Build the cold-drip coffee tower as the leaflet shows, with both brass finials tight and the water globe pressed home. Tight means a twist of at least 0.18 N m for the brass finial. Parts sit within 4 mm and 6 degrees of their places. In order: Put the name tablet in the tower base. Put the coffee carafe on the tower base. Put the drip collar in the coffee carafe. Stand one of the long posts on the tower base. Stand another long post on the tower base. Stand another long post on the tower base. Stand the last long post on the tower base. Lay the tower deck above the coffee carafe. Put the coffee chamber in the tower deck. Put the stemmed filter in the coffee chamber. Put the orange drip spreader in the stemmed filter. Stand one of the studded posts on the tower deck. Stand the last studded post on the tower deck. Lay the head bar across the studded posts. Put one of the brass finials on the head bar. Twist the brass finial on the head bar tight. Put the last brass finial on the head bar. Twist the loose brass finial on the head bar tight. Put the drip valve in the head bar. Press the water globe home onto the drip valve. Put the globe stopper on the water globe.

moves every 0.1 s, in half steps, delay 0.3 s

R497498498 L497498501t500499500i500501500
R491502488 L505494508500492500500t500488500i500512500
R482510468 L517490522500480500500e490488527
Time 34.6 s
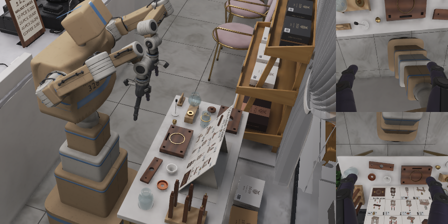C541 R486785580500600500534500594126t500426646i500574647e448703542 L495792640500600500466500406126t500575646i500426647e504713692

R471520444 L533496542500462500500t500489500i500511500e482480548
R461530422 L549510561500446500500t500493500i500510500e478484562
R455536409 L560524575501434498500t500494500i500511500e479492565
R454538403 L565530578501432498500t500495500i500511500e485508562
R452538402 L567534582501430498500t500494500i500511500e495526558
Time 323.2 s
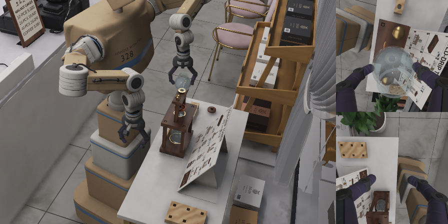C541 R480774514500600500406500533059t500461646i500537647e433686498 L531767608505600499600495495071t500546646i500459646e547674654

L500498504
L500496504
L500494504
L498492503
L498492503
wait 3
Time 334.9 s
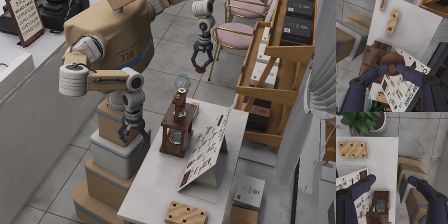C541 R480774514500600500406500533059t500461646i500537647e433686498 L553761635501600500600499506010t500515644i500488644e557674688

L439432427499508502500e442452434
L440458430499508502500
L444486435499508502500
L464516459
L483530485
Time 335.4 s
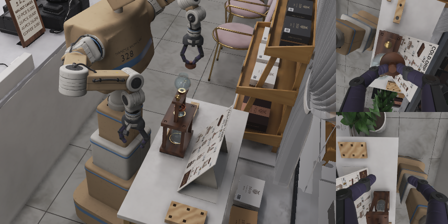C541 R480774514500600500406500533059t500461646i500537647e433686498 L538743616500600500600500498010t500515644i500488644e545661672

L496522500
L500508504
hold
hold
hold
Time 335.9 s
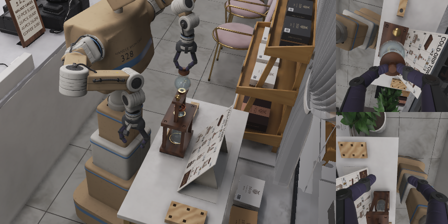C541 R481774514500600500406500533059t500461646i500537647e433686498 L532747608499600500600501496010t500515644i500488644e542662661

L498502503
L499508506
L499508506
L500506504
L498504503
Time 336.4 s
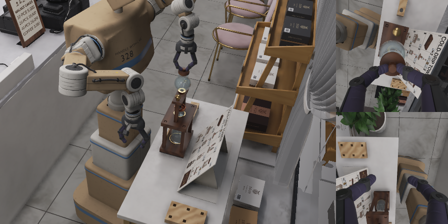C541 R480774514500600500406500533059t500461646i500537647e433686498 L532747608500600500600500496010t500515644i500488644e542662661

L498504503
L498506503
L500506504
L500506504
L500506504
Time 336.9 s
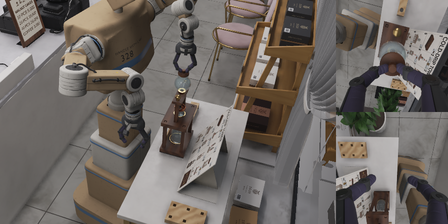C541 R480774514500600500406500533059t500461646i500537647e433686498 L532749608499600500600500496010t500515644i500488644e543663661

L498504503
hold
L498498503
hold
hold
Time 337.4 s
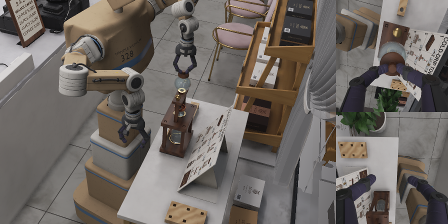C541 R480774514500600500406500533059t500461646i500537647e433686498 L532751608500600500600500496010t500515644i500488644e544664660

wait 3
Lt500484493i500523488
Lt500498499i500503499
Lt500502500i500498500
Lt500502500
hold
hold
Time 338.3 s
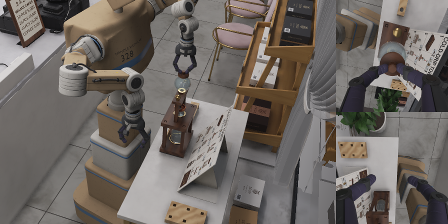C541 R480774514500600500406500533059t500461646i500537647e433686498 L532751608500600500600500496013t500516644i500487645e543664660

L500490504t500506501i500493501
L500474507t500509502i500491502
L506468525i500491502
L515478559t500503501i500495501
L525492589
L530498603t500499500
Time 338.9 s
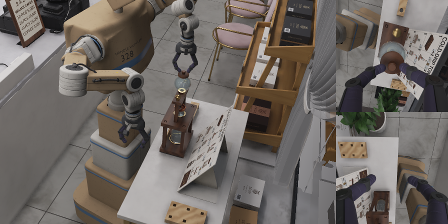C541 R480774514500600500406500533059t500461646i500537647e433686498 L532748608500600500600500496028t500524645i500479646e543663661

L531498609
L530496608e513502600
L530498608e505506602
L529500605e494508600
L530504603e488508599
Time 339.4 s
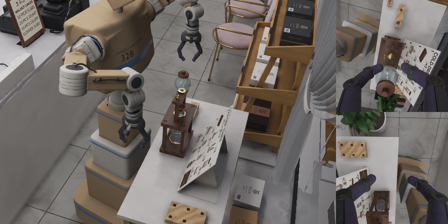C541 R481774514500600500406500533059t500461646i500537647e433686498 L539746631500600499600500496032t500525646i500476646e549663682

L527508597e487514589
L522514579
L514518553
L508516529
L503508511
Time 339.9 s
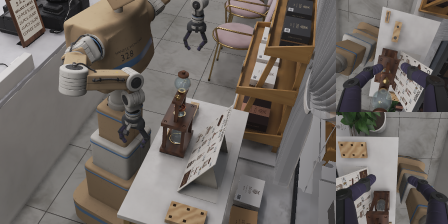C541 R480774514500600500406500533059t500461646i500537647e433686498 L546748657499600499600501496032t500525646i500476646e548665709

hold
hold
L496498502
hold
hold
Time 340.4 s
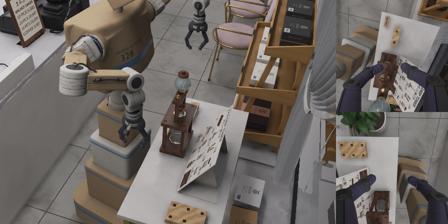C541 R481774514500600500406500533059t500461646i500537647e433686498 L548751662499600500600501496032t500525646i500476646e548669716

hold
hold
hold
hold
hold
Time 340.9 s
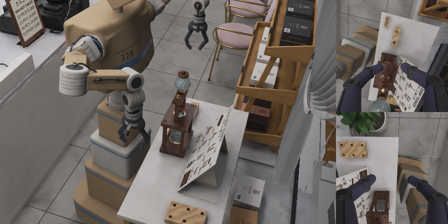C541 R480774514500600500406500533059t500461646i500537647e433686498 L548751662499600500600501496032t500525646i500476646e548669716

hold
hold
hold
hold
hold
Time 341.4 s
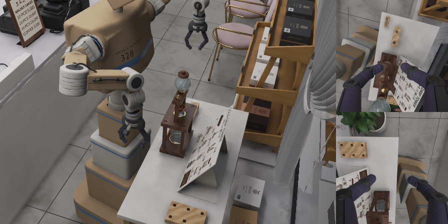C541 R480774514500600500406500533059t500461646i500537647e433686498 L548751662499600500600501496032t500525646i500476646e548669716

done
